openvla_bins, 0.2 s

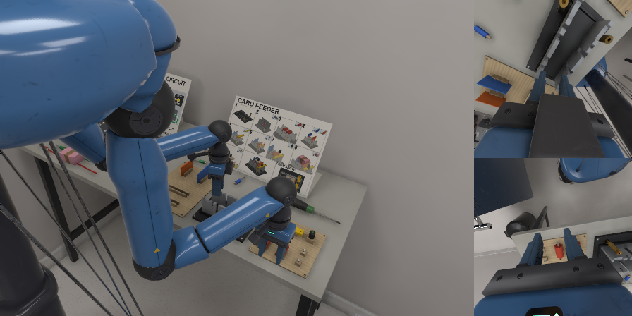R 93 265 924, -5 82 56, -86 -32 39, 42. L -65 105 1147, -6 82 57, -18 55 -82, 30. Base. Camera 855, 5 -82 -57

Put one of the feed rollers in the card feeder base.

127 122 141 128 128 128 114 122 118 141 129 106 113 80 128 128 128
